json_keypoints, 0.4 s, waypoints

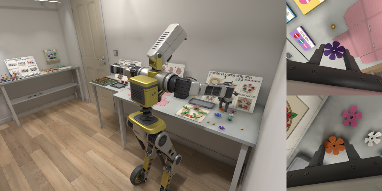R 572 -273 15, 0 0 -100, -45 -89 0, 52. L 305 610 82, 0 0 -100, -53 -85 0, 52. Base. Camera -666 -711 672, 58 70 -40, 76 -65 -4
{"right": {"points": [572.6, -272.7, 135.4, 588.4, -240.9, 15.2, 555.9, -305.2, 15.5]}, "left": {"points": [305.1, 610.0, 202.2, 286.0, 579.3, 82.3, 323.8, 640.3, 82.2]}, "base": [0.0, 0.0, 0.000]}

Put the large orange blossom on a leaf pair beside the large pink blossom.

{"right": {"points": [571.2, -271.3, 151.3, 584.1, -243.4, 31.2, 556.7, -299.0, 31.4]}, "left": {"points": [305.1, 610.0, 202.2, 288.6, 583.4, 82.3, 321.1, 636.1, 82.1]}}
